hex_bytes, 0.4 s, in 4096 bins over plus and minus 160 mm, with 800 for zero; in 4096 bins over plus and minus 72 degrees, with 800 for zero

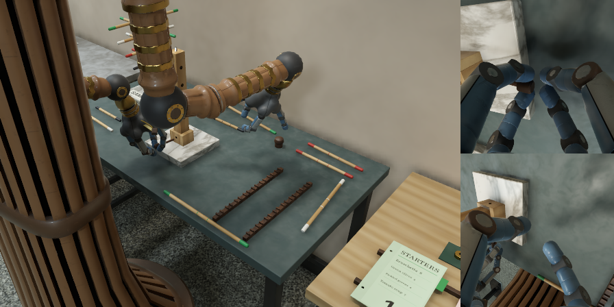R 55 717 1249, -41 84 36, 3 41 -91, 30, tips 0 -25 179, 146 0 158, 0 25 179, -144 0 160. L -266 835 1253, 28 94 22, -1 23 -97, 18, tips 0 18 179, 19 1 179, -1 -19 179, -18 0 179. Camera 1657, 0 56 83, 100 -1 0

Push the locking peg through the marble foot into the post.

90C70E8887CA82B85BD8E8008008008008008008008008008008008008257BD87D84A7D3781FB78008008007F38007F38018077F3800800800
